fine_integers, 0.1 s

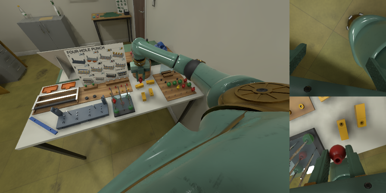R 522 -336 979, 0 0 -100, -47 -88 1, 29. L 97 335 749, 0 0 -100, 0 -100 0, 110. Base. Head -38 51. Camera 109 -47 1418, 49 -39 -78, -62 -79 0
52171,-33634,97852,30436,-7567,-19,2905,9695,33544,74934,-31410,-1,17,11000,0,0,0,-6662,8917

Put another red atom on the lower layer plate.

54311,-28682,99111,30464,-7566,4,1917,9685,33548,74931,-31416,-1,9,11000,3,-2,0,-6642,8920
